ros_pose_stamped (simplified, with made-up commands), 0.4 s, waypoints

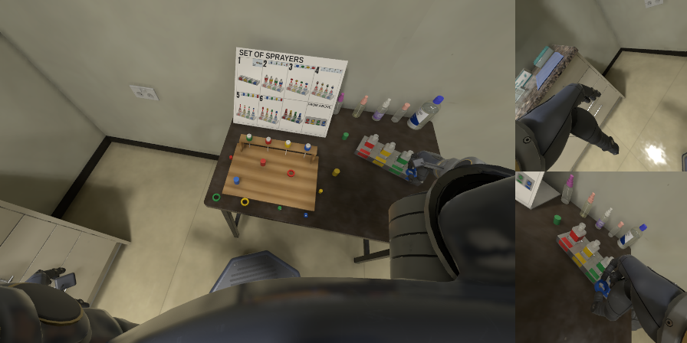R 311 -602 102, 0 1 -100, 87 -49 0, 13, tips 18 27 107, 18 65 108, 6 45 63, -10 43 56, -22 41 51. L 179 430 165, 0 0 -100, -77 -64 0, 96, tips 15 12 123, 21 -106 124, 4 -106 125, -13 -107 122, -28 -104 102. Base. Camera 94 -15 743, 46 -10 -88, -21 -98 0
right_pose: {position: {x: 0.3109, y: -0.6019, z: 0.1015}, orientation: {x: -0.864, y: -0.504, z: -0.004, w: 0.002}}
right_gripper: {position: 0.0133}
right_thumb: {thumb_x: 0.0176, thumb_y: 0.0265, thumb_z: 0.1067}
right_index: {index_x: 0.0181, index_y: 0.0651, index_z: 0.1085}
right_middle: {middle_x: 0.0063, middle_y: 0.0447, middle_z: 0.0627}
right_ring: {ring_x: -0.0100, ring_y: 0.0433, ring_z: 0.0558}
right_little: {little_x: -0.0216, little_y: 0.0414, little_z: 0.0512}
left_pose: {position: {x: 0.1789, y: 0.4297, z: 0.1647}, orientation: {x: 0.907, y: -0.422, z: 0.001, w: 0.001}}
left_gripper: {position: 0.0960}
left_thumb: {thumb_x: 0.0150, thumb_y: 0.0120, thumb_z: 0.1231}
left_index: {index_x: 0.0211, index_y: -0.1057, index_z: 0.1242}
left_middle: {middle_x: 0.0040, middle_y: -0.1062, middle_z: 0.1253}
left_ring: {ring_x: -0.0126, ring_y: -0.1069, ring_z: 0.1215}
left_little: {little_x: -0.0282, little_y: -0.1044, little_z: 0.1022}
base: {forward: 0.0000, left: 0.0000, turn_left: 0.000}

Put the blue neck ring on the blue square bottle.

right_pose: {position: {x: 0.3353, y: -0.6905, z: 0.1148}, orientation: {x: -0.859, y: -0.512, z: -0.003, w: -0.005}}
right_gripper: {position: 0.0000}
right_thumb: {thumb_x: 0.0169, thumb_y: 0.0306, thumb_z: 0.1044}
right_index: {index_x: 0.0187, index_y: 0.0570, index_z: 0.1046}
right_middle: {middle_x: 0.0063, middle_y: 0.0447, middle_z: 0.0626}
right_ring: {ring_x: -0.0103, ring_y: 0.0428, ring_z: 0.0559}
right_little: {little_x: -0.0210, little_y: 0.0409, little_z: 0.0517}
left_pose: {position: {x: 0.1790, y: 0.4295, z: 0.1647}, orientation: {x: 0.907, y: -0.422, z: 0.000, w: 0.001}}
base: {forward: 0.0002, left: -0.0002, turn_left: 0.000}
